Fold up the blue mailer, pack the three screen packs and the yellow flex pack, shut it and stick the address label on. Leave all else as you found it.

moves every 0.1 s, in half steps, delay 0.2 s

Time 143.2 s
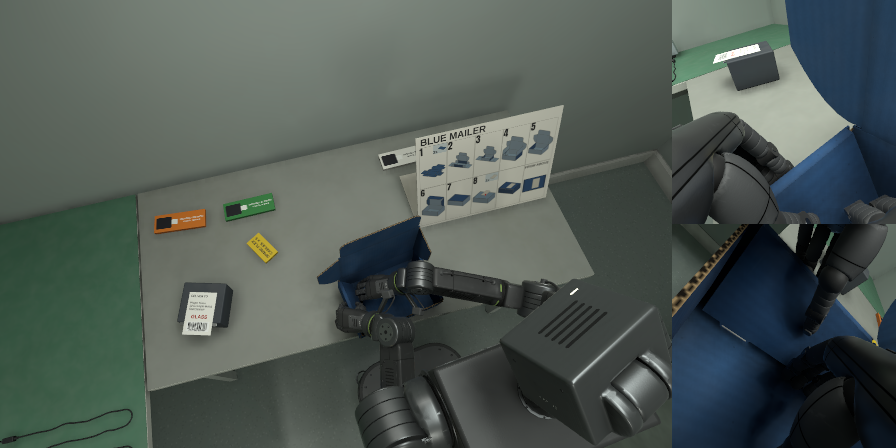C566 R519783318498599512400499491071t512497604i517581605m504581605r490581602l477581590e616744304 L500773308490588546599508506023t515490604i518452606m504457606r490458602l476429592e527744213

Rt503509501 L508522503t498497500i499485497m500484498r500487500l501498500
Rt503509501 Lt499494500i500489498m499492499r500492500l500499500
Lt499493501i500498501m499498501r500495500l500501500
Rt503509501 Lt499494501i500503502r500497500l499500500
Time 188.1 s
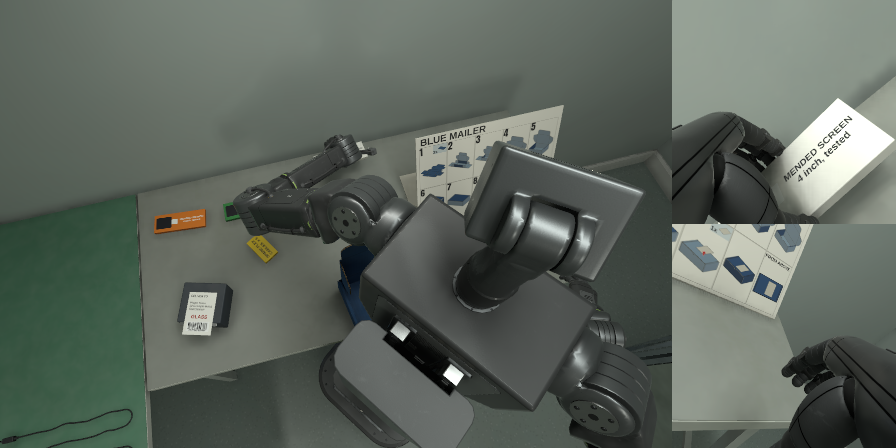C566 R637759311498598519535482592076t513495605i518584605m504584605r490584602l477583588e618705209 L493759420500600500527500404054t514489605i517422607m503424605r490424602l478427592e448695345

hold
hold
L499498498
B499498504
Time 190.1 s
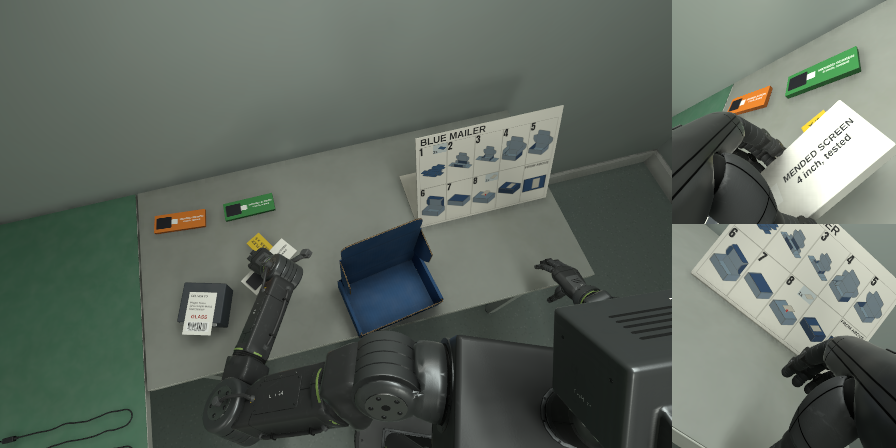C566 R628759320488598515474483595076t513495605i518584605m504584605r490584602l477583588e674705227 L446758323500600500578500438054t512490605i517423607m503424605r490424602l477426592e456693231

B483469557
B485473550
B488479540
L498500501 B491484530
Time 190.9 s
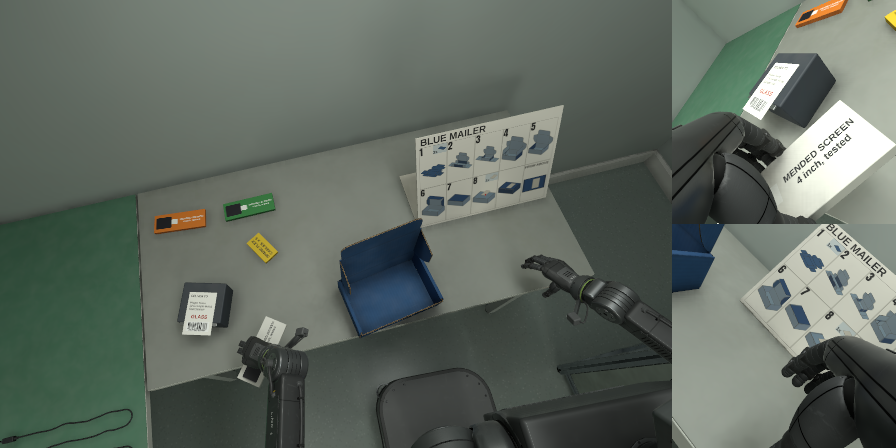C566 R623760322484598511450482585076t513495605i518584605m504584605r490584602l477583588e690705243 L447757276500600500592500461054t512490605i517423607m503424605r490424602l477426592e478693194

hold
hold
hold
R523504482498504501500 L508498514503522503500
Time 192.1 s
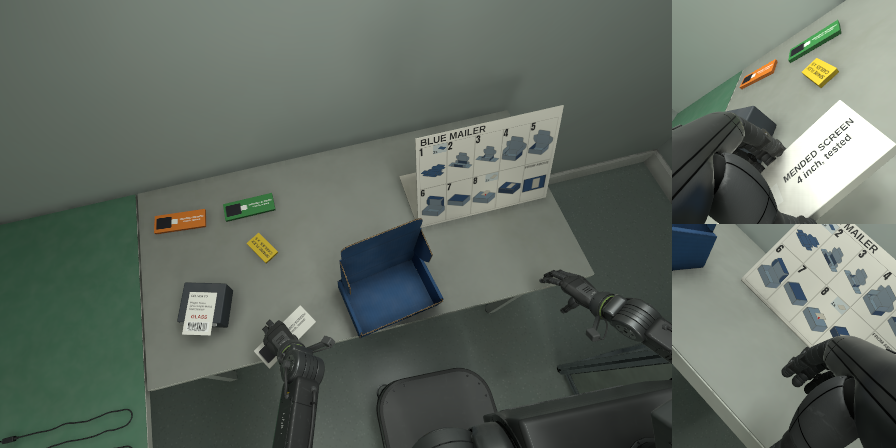C566 R637763310486599508456487589076t513495605i518584605m504584605r490584602l477583588e697695230 L467758288497600507563507423054t513490605i517423607m504424605r490424602l477426592e477694195

R562514449494510496500 L670502542507532501500e549568530
R543510463 L672498537504530500500
L673494534504528500500
L673490534504528500500
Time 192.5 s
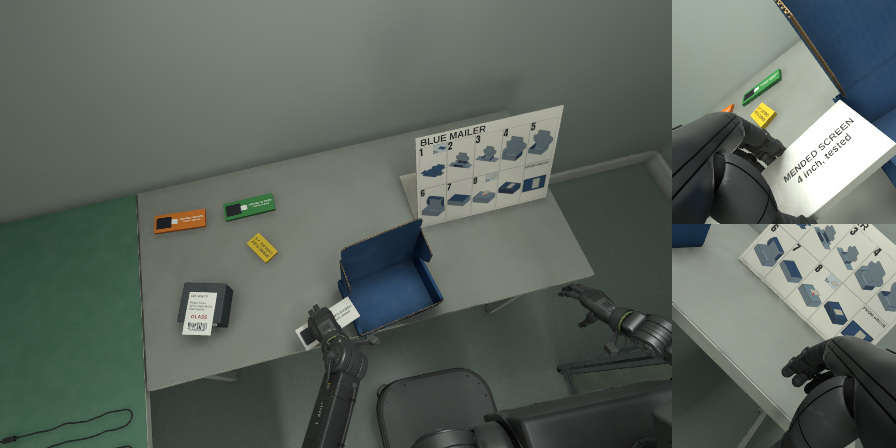C566 R648766301488599506461490592076t513495605i518584605m504584605r490584602l477583588e700688223 L494758295497599511547511412054t513490605i517423607m504424606r490424602l477426592e485705200

L663490540504524500500
L623502576496514500500
L579522611485502500500
L535558609480494497500
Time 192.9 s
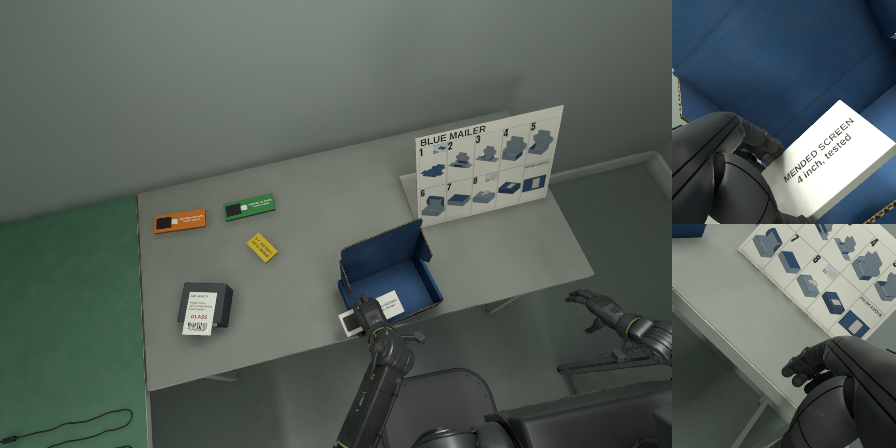C566 R650766300489599505462491592076t513495605i518584605m504584605r490584602l477583588e700688222 L522757301498599513534513407054t513490605i517423607m504424606r490424602l477426592e498717208

L507588583479490496500e544526599
L496596543485492495500
R499498496 L493588516
L496580501
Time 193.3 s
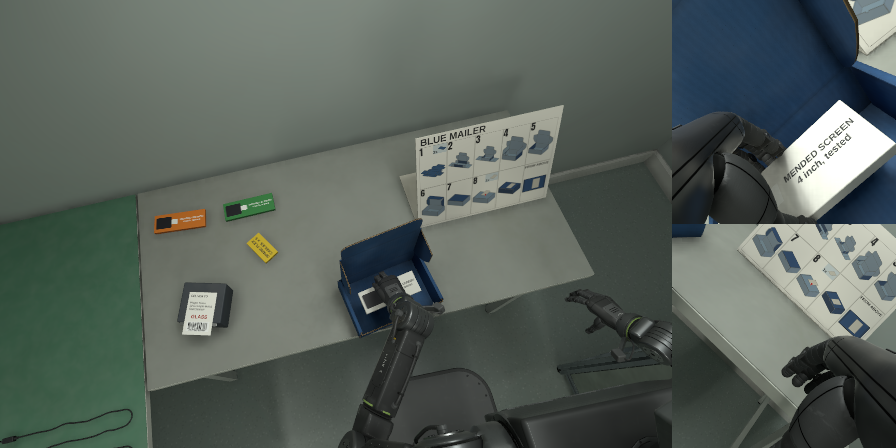C566 R650766300489599505462491592076t513495605i518584605m504584605r490584602l477583588e700688222 L528767317498600502536503407054t513490605i517422607m504424606r490424602l477426592e507723225

L497572497499500498500
L497550497
hold
hold
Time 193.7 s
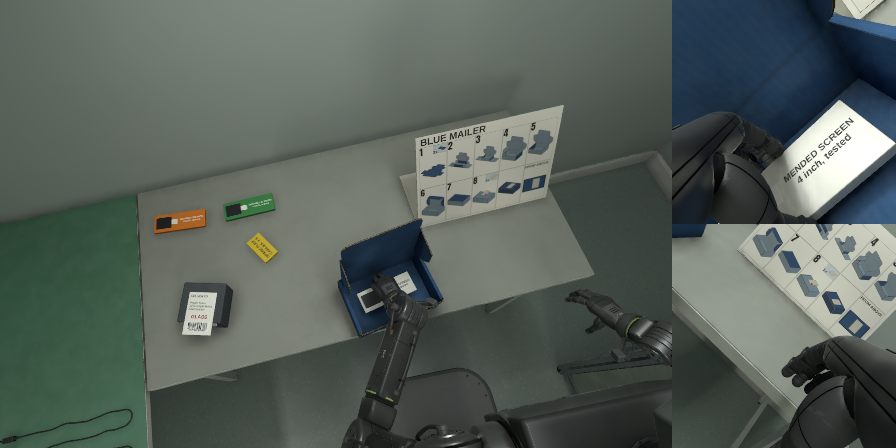C566 R650766300489599505462491592076t513495605i518584605m504584605r490584602l477583588e700688222 L528782318500600500537500407054t513490605i517422607m504424606r490424602l477426592e510724227

L499502498
hold
hold
hold
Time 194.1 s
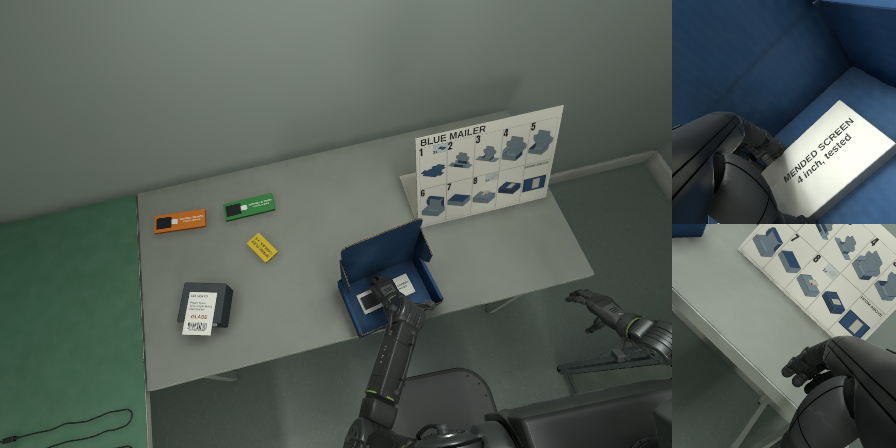C566 R650766300489599505462491592076t513495605i518584605m504584605r490584602l477583588e700688222 L528783318500600500537500407054t513490605i517422607m504424606r490424602l477426592e510724227

hold
R497500499 L497500499
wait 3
Lt500485498i500504500m500507499r500503500l500499500
Lt499500500i500501500m500501500r500500501l500499500
Lt500501500i500499500m500499500r500499500
Lt500501500i500498500m500498500r500498500l500499500
Lt500501500i500498500m500498500r500498500l500498499
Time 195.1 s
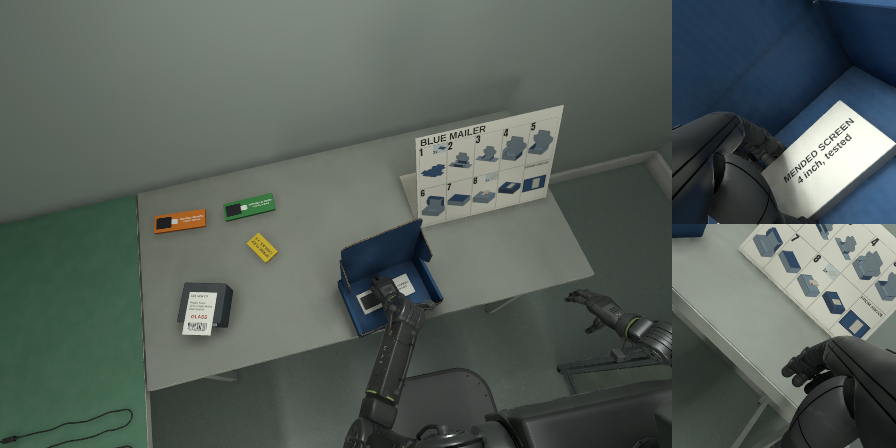C566 R650766300489599505462491592076t513495605i518584605m504584605r490584602l477583588e700688222 L528783318500600500537500407058t513492605i517422607m504423606r490423602l477425592e510724227

Lt500502500i500498500m500497500r500497500l500497499
Lt500511499i500495499m500492500r500492500l499492497
Lt500515499i500494498m500491500r500492500l499491496
Lt500512500i500493498m500494500
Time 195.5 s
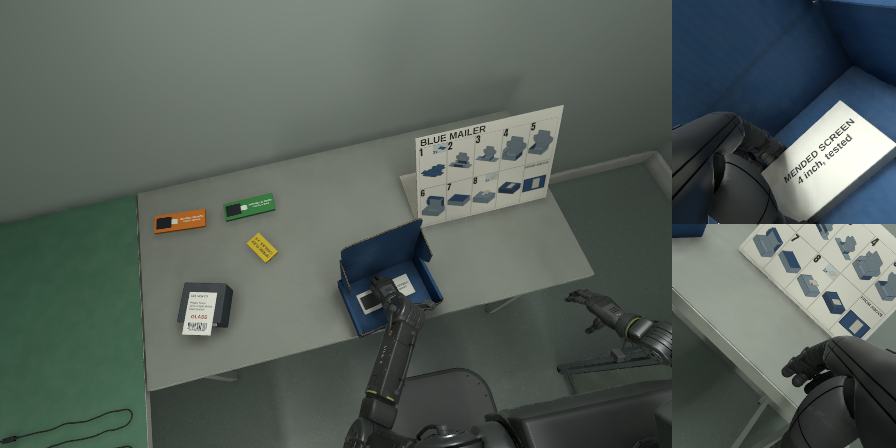C566 R650766300489599505462491592076t513495605i518584605m504584605r490584602l477583588e700688222 L528783318500600500537500407064t513496605i517419607m504419606r490419602l477422590e510724227

Li500494498m500499500r500499500
hold
hold
hold
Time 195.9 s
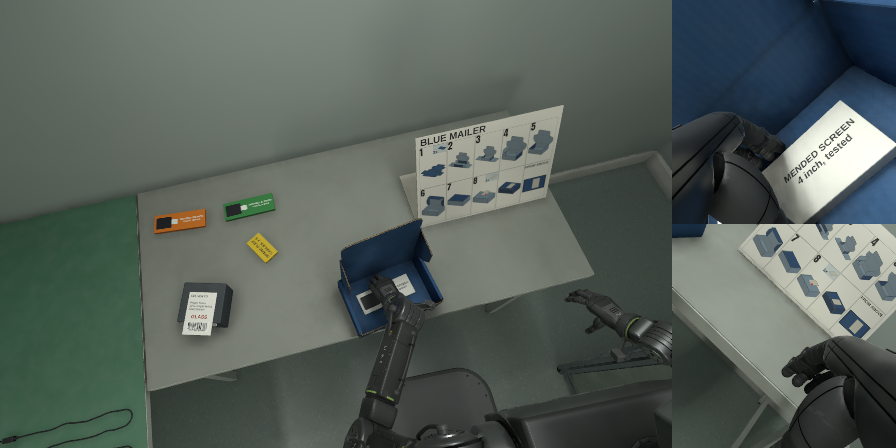C566 R650766300489599505462491592076t513495605i518584605m504584605r490584602l477583588e700688222 L528783318500600500537500407081t513507604i517414605m504414606r490414602l477417588e510724227

Li500497499
L499474498
L501426497503500501500i500498499
L501386482508502503500i500501500
L498372458514506503500i500502501e457482451
L486390426519510503500i500501500
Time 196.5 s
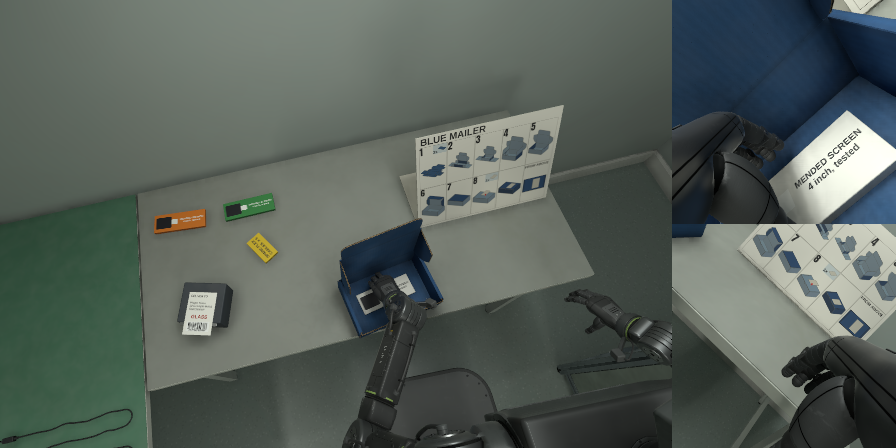C566 R650766300488599505462491592076t513495605i518584605m504584605r490584602l477583588e700688222 L528771317499600502537502407081t513508604i517415605m504414606r490414602l477417588e508723225

L466422393520512503500
L436454388517508500500
L403478403508500499500
L377492429501494497500e408410427
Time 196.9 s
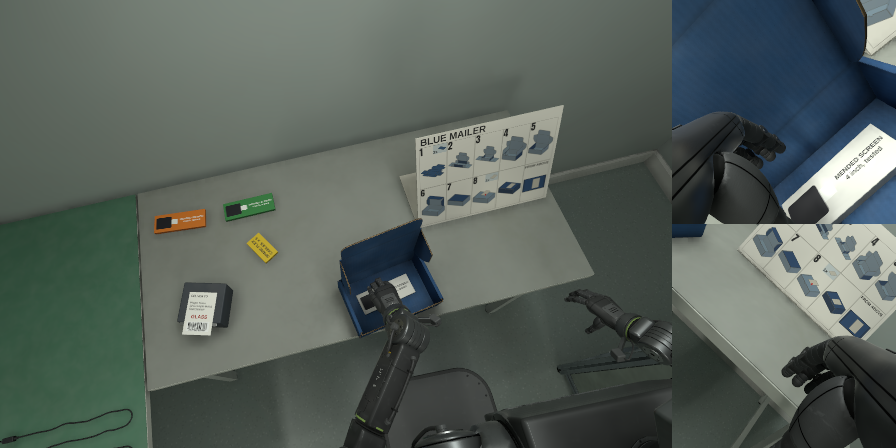C566 R650766300488599505462491592076t513495605i518584605m504584605r490584602l477583588e700688223 L521759302499599513532513406081t513508604i517415605m504414606r490414602l477416588e497716209

L360498446495490498500
L361500480493492499500
L369502529491496499500
L378504572492500501500
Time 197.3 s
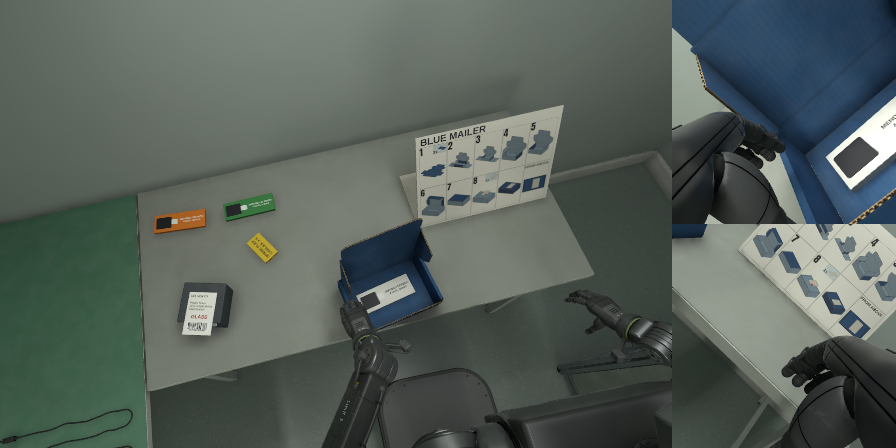C566 R650766300489599505462491592076t513495605i518584605m504584605r490584602l477583588e700688222 L499758295500599511536510407081t513508604i517415605m504414606r490414602l477416588e483702199

L382504599492502501500
L385502606492504501500
L385500606491504499500
L385500606491504499500
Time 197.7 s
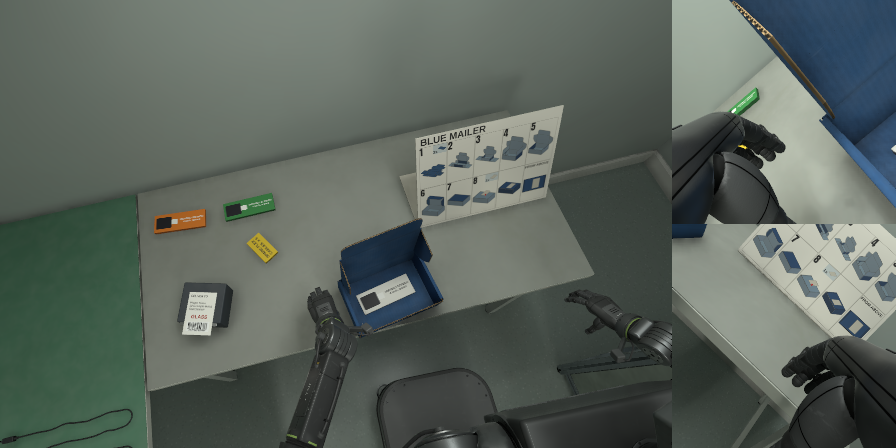C566 R650766300489599505462491592076t513495605i518584605m504584605r490584602l477583588e700688222 L483760307500600506535506407081t513508604i517415605m504414606r490414602l477416588e474698212

L385500606492504501500
L406500589494504500500
L443498557
L475498525
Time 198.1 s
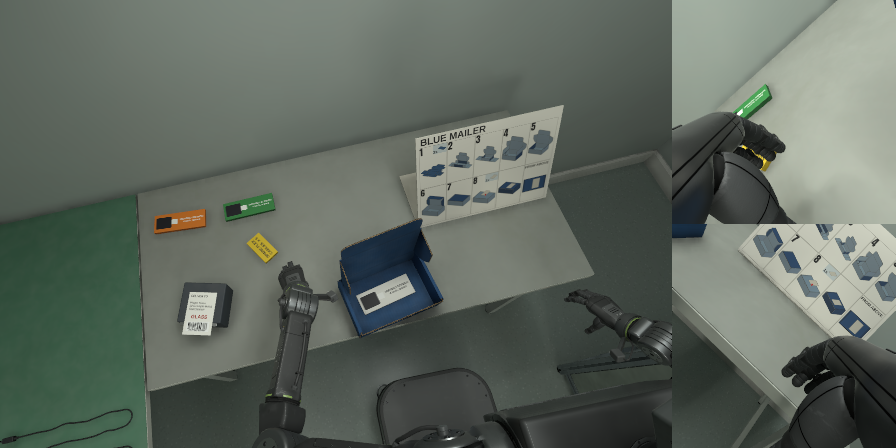C566 R649766300489599505462491592076t513495605i518584605m504584605r490584602l477583588e700688222 L463760326501600500533500405081t513508604i517415605m504414606r490414602l477416588e471697229

hold
hold
hold
hold
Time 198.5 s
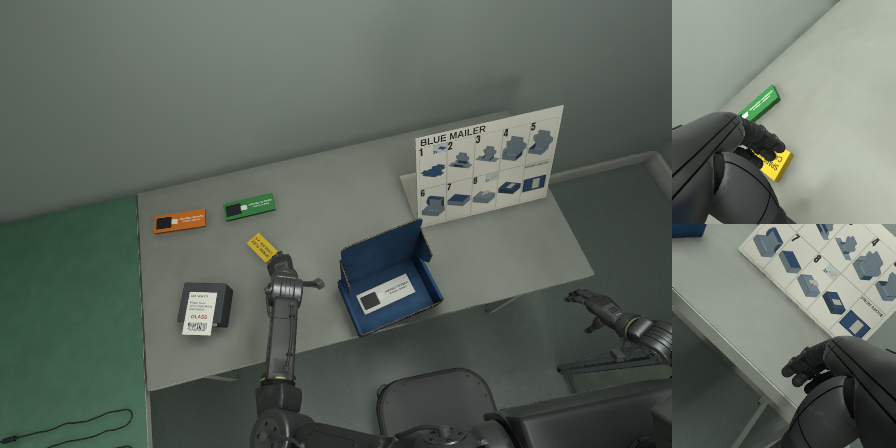C566 R649766300489599505462491592076t513495605i518584605m504584605r490584602l477583588e700688222 L461760328500600500532500405081t513508604i517415605m504414606r490414602l477416588e472696233

hold
L502500499
L504500499
hold
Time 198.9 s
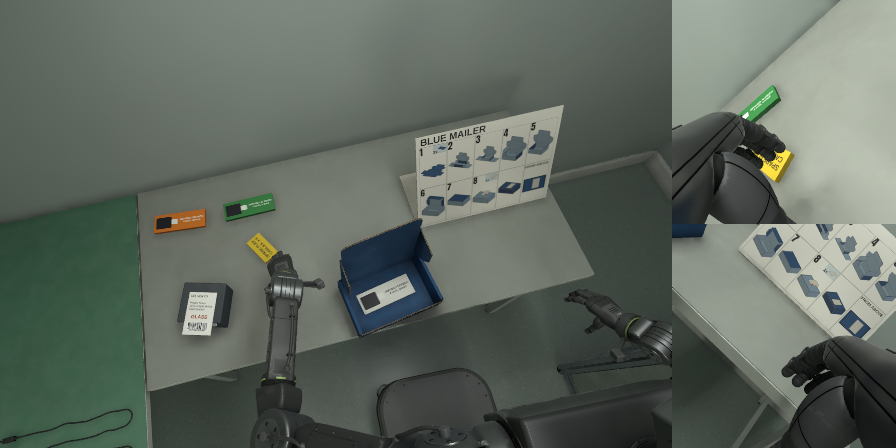C566 R649766300489599505462491592076t513495605i518584605m504584605r490584602l477583588e700688222 L461760328500600500532500405081t513508604i517415605m504414606r490414602l477416588e472697233

hold
hold
hold
B505504499
B514510497
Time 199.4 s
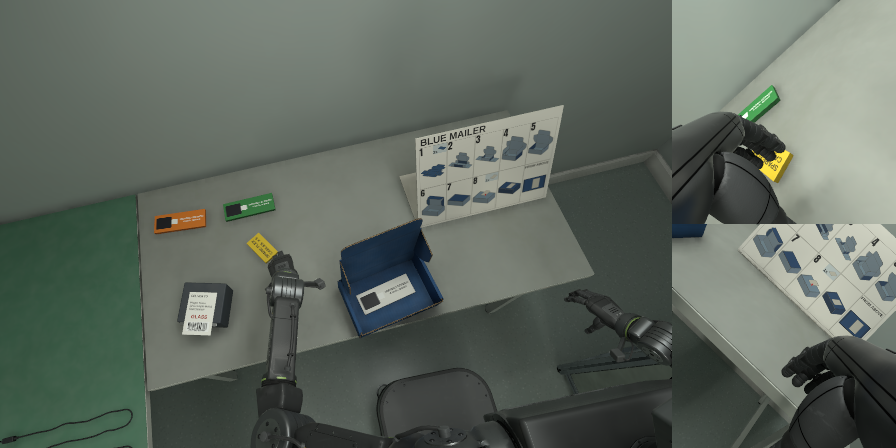C566 R649766300489599505462491592076t513495605i518584605m504584605r490584602l477583588e700688222 L461760328500600500532500405081t513508604i517415605m504414606r490414602l477416588e472697233

B524517495
B532524493
B540530491
B546534489
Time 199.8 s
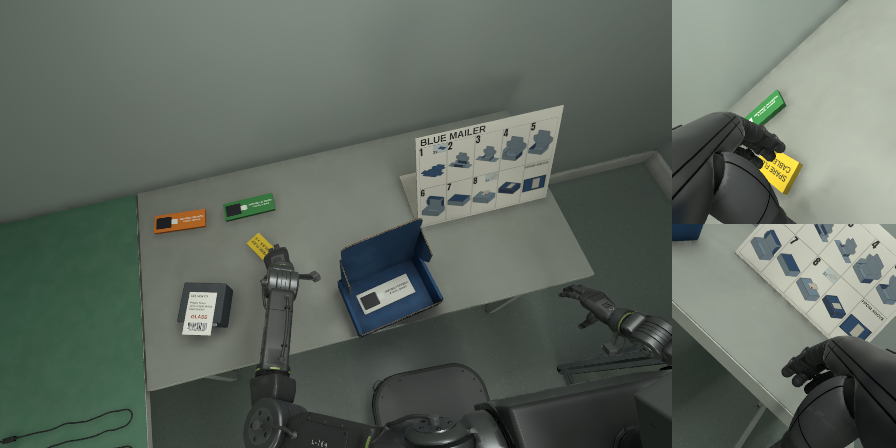C566 R643766306488599505463491593076t513495605i518584605m504584605r490584602l477583588e691688229 L455760336500600501531501405081t513508604i517415605m504414606r490414602l477416588e464697242

B551536488
B553538488
B553538488
B551537488
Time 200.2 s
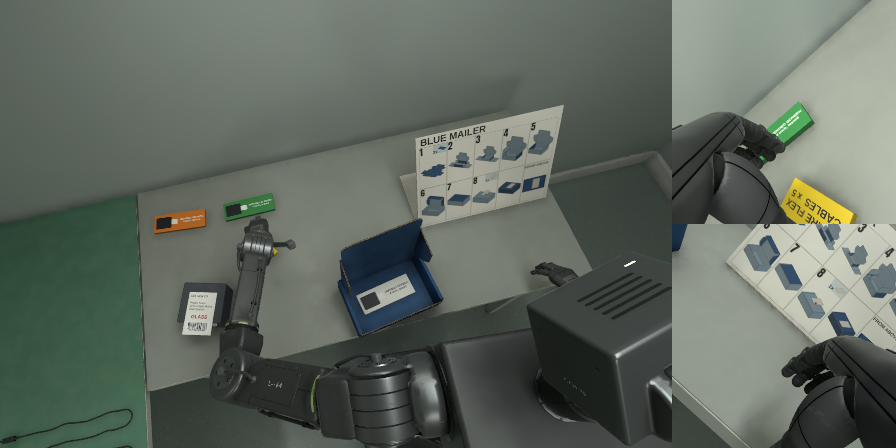C566 R624766325489599506467491594076t513495605i518584605m504584605r490584602l477583588e673688243 L438760363500600500527500404081t513508604i517415605m504414606r490414602l477416588e446697265

B547535489
B541531490
B534525492
B526519494
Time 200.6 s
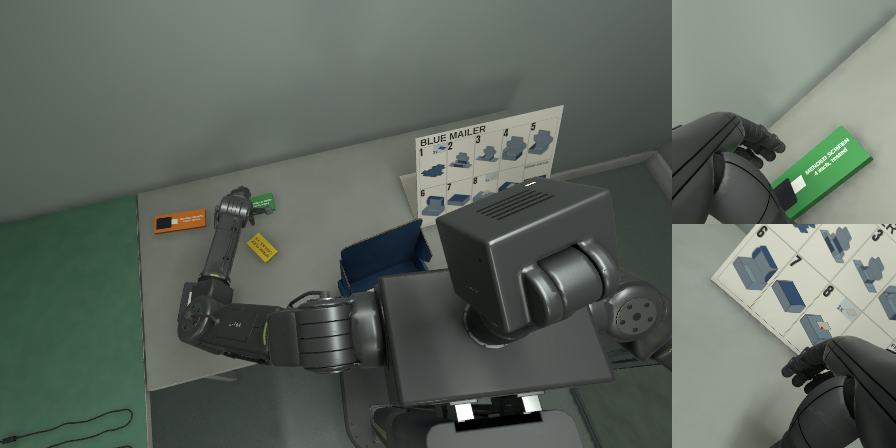C566 R611766339489599506470491595076t513495605i518584605m504584605r490584602l477583588e655688258 L426761382501600500524500403081t513508604i517415605m504414606r490414602l477416588e429697287

B517512496
hold
hold
hold
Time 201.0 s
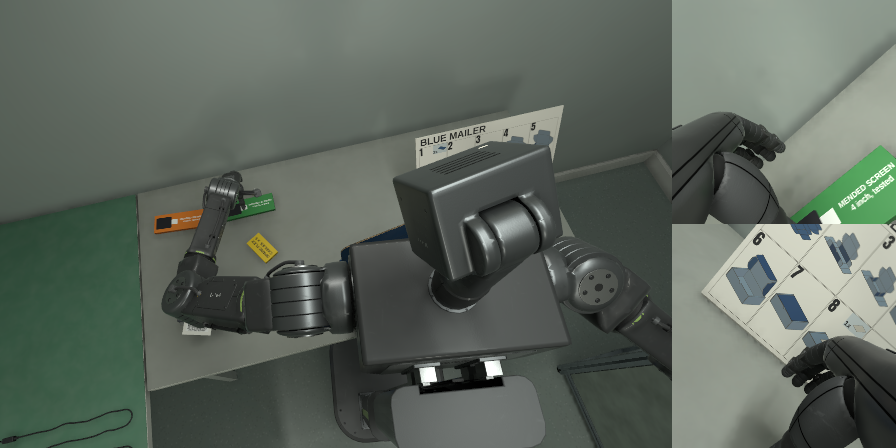C566 R606766346489599506471491595076t513495605i518584605m504584605r490584602l477583588e649688263 L421761391501600500523500403081t513508604i517415605m504414606r490414602l477416588e423697295

hold
hold
hold
hold
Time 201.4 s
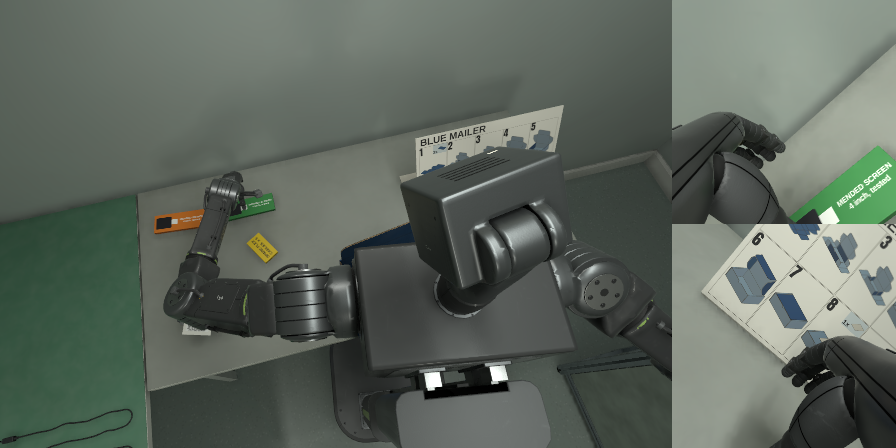C566 R607766345489599506471491595076t513495605i518584605m504584605r490584602l477583588e649688263 L422760390500600500523500403081t513508604i517415605m504414606r490414602l477416588e423697295

hold
hold
L502556495504498500500
L504610494507498501500
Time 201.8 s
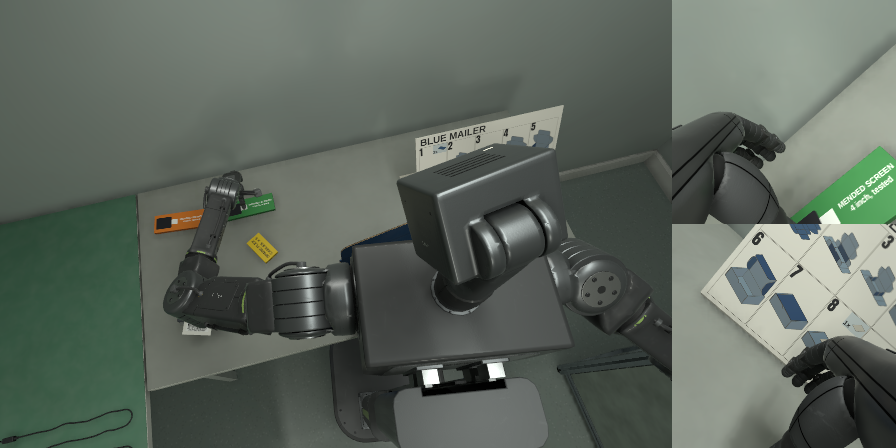C566 R606766345489599506471491595076t513495605i518584605m504584605r490584602l477583588e649688263 L422760391500600500523500403081t513508604i517415605m504414606r490414602l477416588e423697295

L504622494
L504594494503498503500
L502566495
L502550495
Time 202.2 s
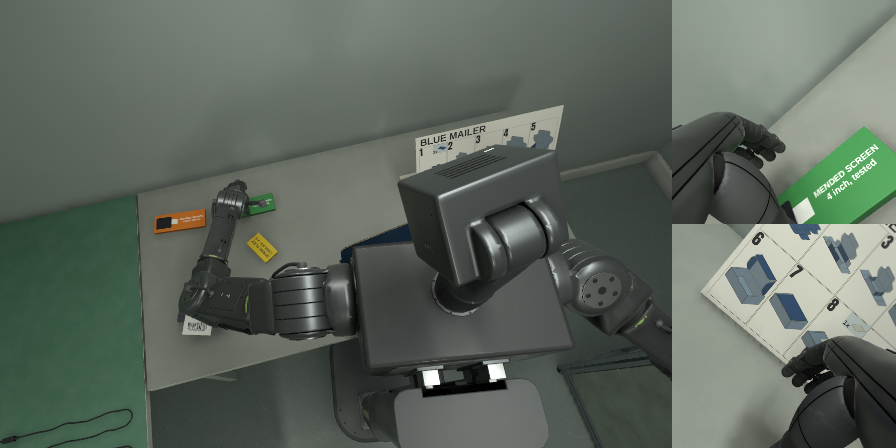C566 R606766345489599506471491595076t513495605i518584605m504584605r490584602l477583588e649688263 L422776390500600503524503403081t513508604i517415605m504414606r490414602l477416588e430704298

L500532496
hold
L499506498
hold
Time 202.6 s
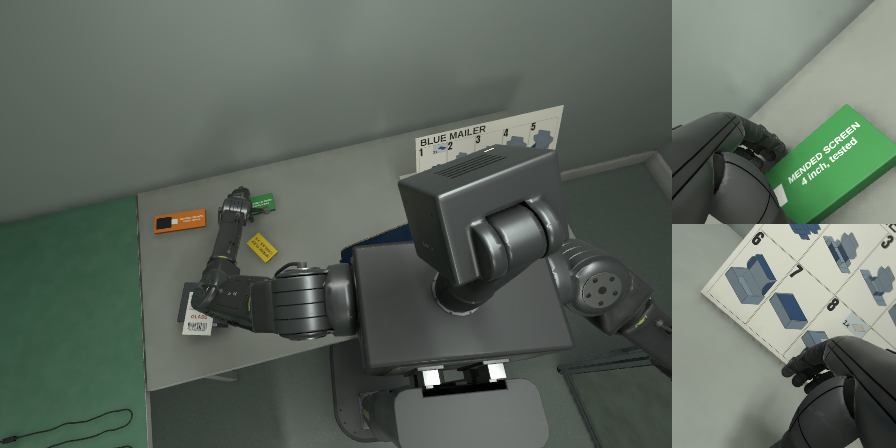C566 R606766345489599506471491595076t513495605i518584605m504584605r490584602l477583588e649688263 L422783390499600503525503403081t513508604i517415605m504414606r490414602l477416588e433706299

hold
hold
Lt500494500i500506500m500504499r500504500l500505502
hold
Lt500494500m500504500r500504500l500505502
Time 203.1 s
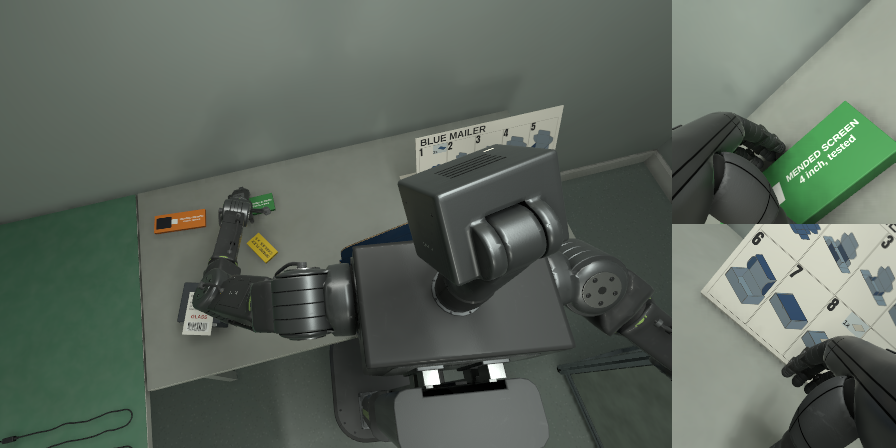C566 R606766345489599506471491595076t513495605i518584605m504584605r490584602l477583588e649688263 L422783390499600503525503403079t513506604i517416605m504415605r490415602l477418589e433706300

Lt500495500i500505500m500506500r500504500l500506501
Lt500494500i500505500r500504500l500505501
Lt500494500i500505500m500505500r500504500l499504500
Lt500494500i500505500m500505500r500504500l499500499
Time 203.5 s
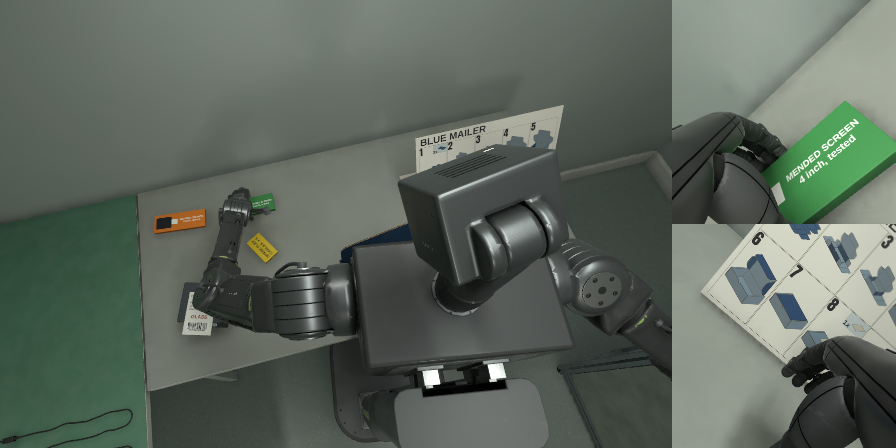C566 R606766345489599506471491595076t513495605i518584605m504584605r490584602l477583588e649688263 L422783390499600503525503403062t513498604i517424605m504422605r490421602l478430593e433706300

Lt500495500i500505500m500505500r500504500l499498499
Lt500499500i500501500m499505500r500504500l499497498
Lt500498500i500501500m499500500r500506500l499498498
Lt500486500i500507500m500502500r500506500
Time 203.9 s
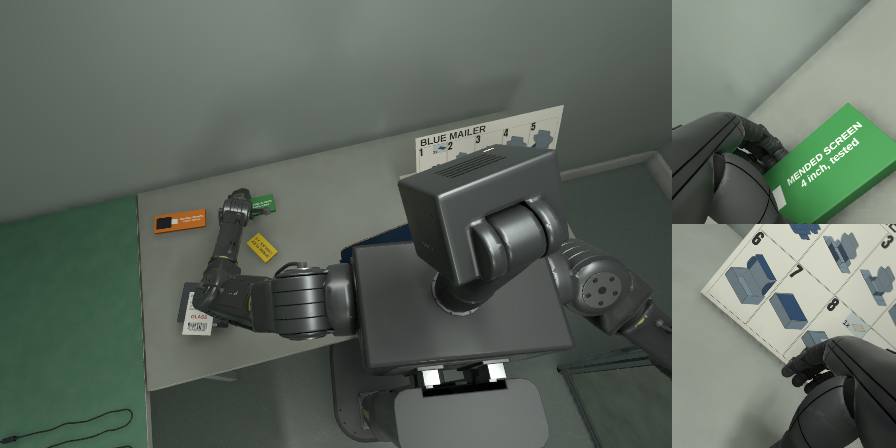C566 R606766345489599506471491595076t513495605i518584605m504584605r490584602l477583588e649688263 L422783390499600503525503403058t513496604i517426605m504426605r490425602l478432593e433706300

Lt501473497i500513500m500505500r500504500
Lt502466494i500516499m500508499
Li500516499
Li500518498m500509499l500501500
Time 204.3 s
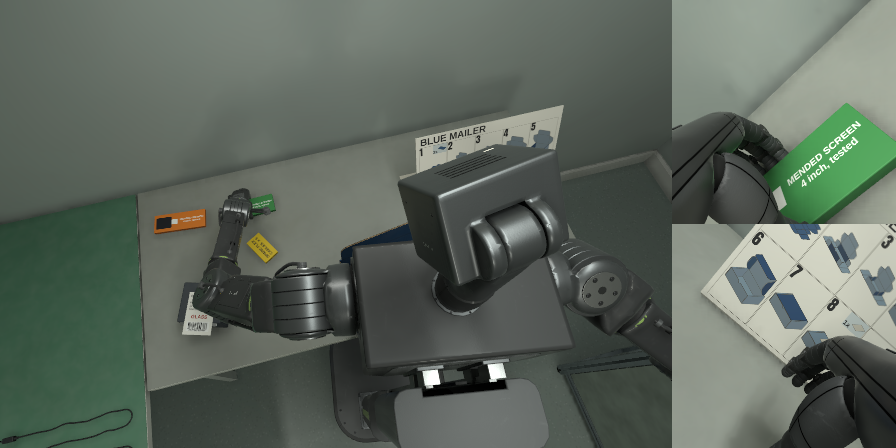C566 R606766345489599506471491595076t513495605i518584605m504584605r490584602l477583588e649688263 L422783390499600503525503403054t513493605i517427605m503426605r489427602l477430592e433706300

Lt501469494r500505500
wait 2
L499476498
L499452498
L499424498
L500406500
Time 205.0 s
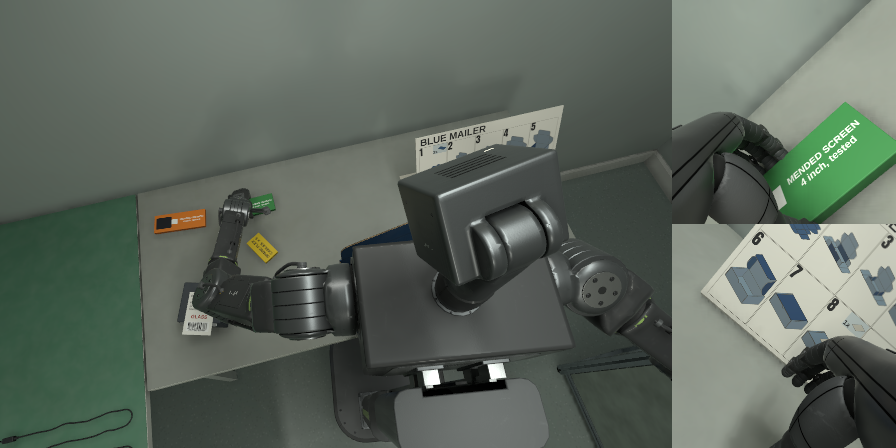C566 R606766345489599506471491595076t513495605i518584605m504584605r490584602l477583588e649688263 L422782390499600503525503403054t514493605i517427605m503427605r489427602l477431592e432705298

L502390499
L502386499
L502414499t500469493
L501452497
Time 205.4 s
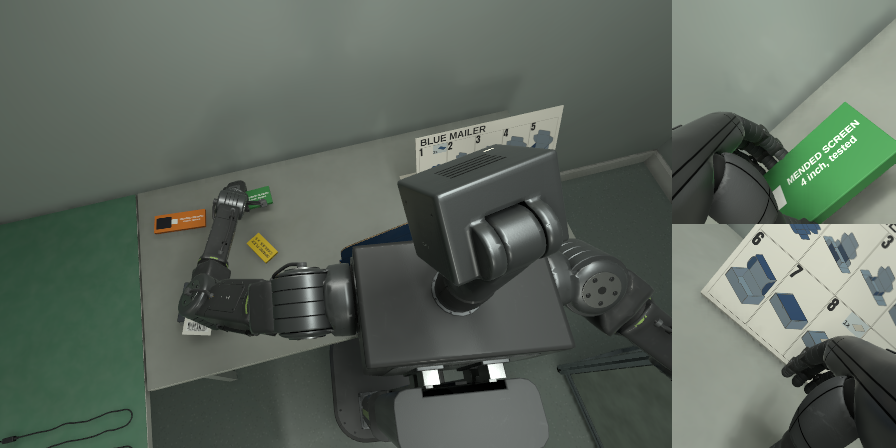C566 R606766345489599506471491595076t513495605i518584605m504584605r490584602l477583588e649688263 L422764390499600503525504403054t514493605i517427605m503427605r489427602l477431592e426700294

hold
hold
hold
hold
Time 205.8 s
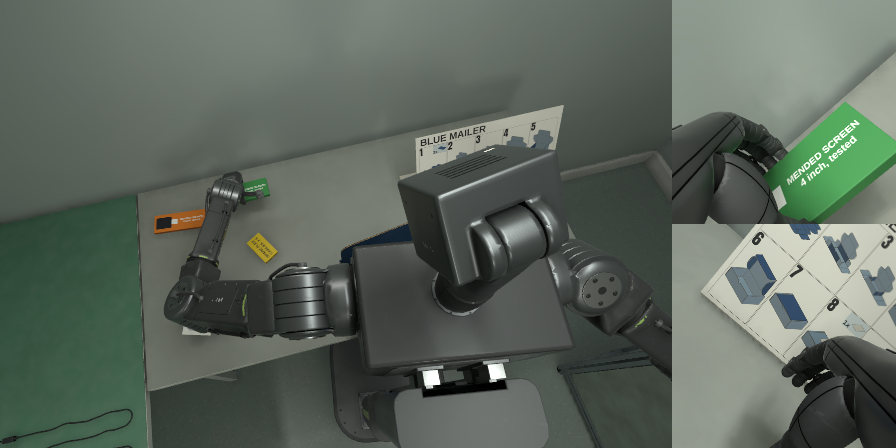C566 R606766345489599506471491595076t513495605i518584605m504584605r490584602l477583588e649688263 L422759390499600503525503403054t513493604i517427605m503427605r489427602l477431592e423697293

hold
hold
L501496497
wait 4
B495496501
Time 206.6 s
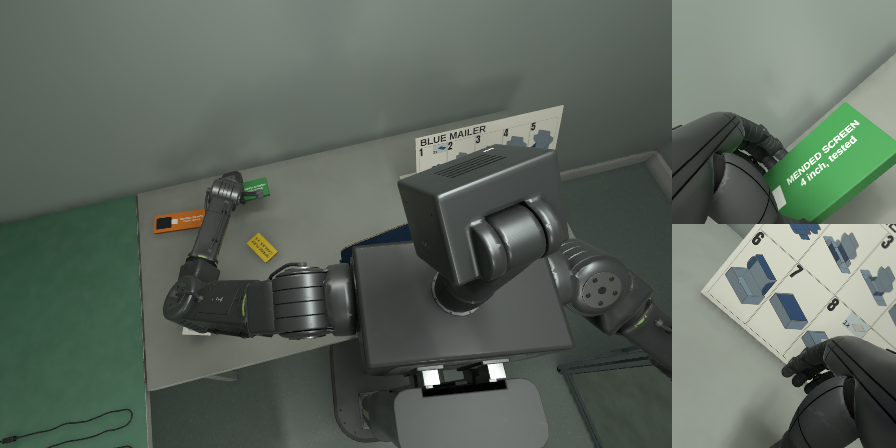C566 R606766345489599506471491595076t513495605i518584605m504584605r490584602l477583588e649688263 L422758390499600503525503403054t513493604i517427605m503427605r489427602l477431592e423697293

B486490503
Lt499469494m501509499r501505499 B477482506
B468475508
B460470510
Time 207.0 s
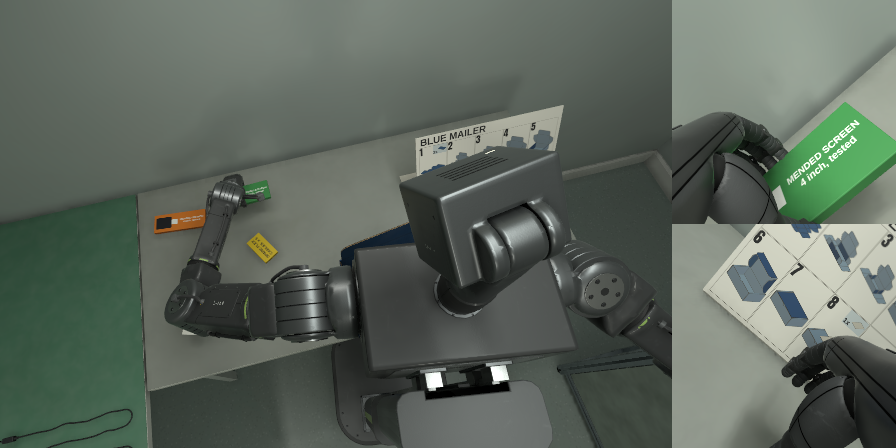C566 R609766342489599506470492595076t513495605i518584605m504584605r490584602l477583588e654688259 L425759385500600503526503403054t513493604i517427605m503427605r489427602l477431592e427697287

B455465511
B451462512
B449460512
B448460512
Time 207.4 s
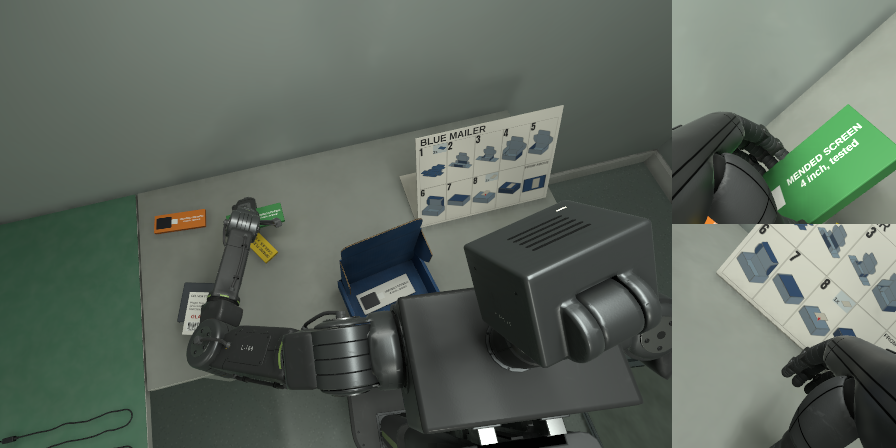C566 R624766326489599506467491594076t513495605i518584605m504584605r490584602l477583588e670688246 L438758363499600503529503404054t512493604i518427605m504427605r490426602l477431592e443697266

Lt502469494 B450461512
B454465512
B459469510
B466474508
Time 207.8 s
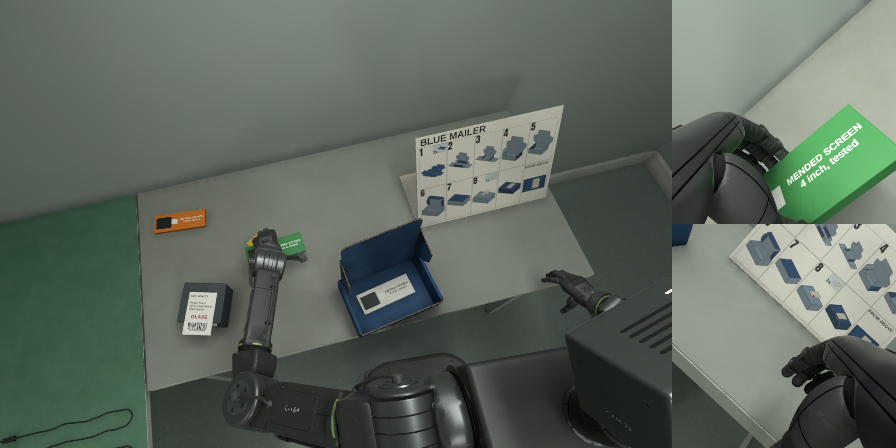C566 R641766309488599505464491593076t513495605i518584605m504584605r490584602l477583588e689688231 L454758339499600503532504405054t512493604i518427605m504427605r490426602l477431592e462697243

B474480506
B484487504
hold
Lt503468494m500509499
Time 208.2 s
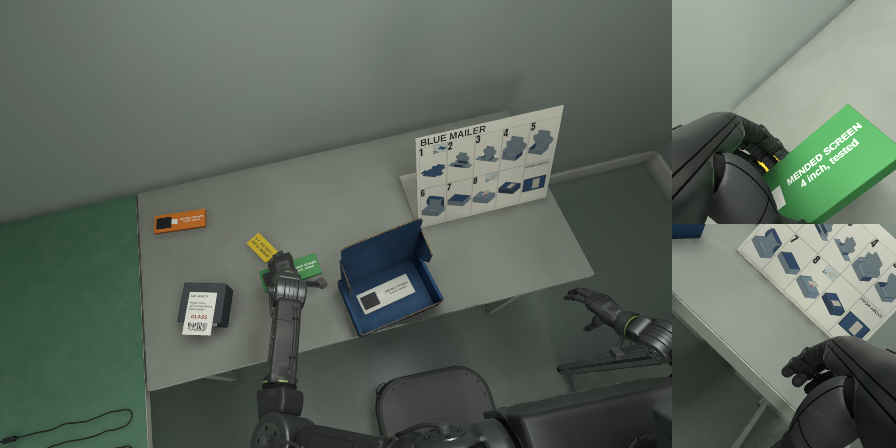C566 R650766300488599505462491592076t513495605i518584605m504584605r490584602l477583588e700688223 L463757327498600503534504406054t512493605i518427605m504427605r490426602l477431592e472697231

hold
L496502501
hold
hold
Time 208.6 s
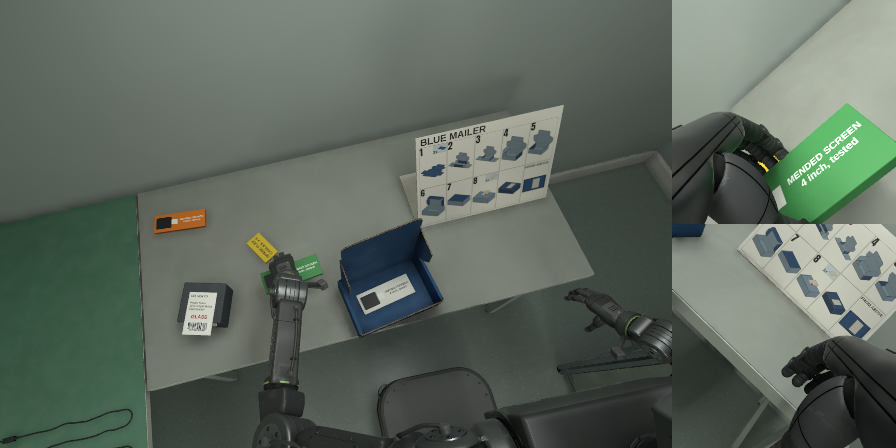C566 R649766301489599505462491592076t513495605i518584605m504584605r490584602l477583588e700688223 L462759328499600503534503406054t513493605i518427605m504427605r490427602l477431592e473697231

hold
hold
hold
hold
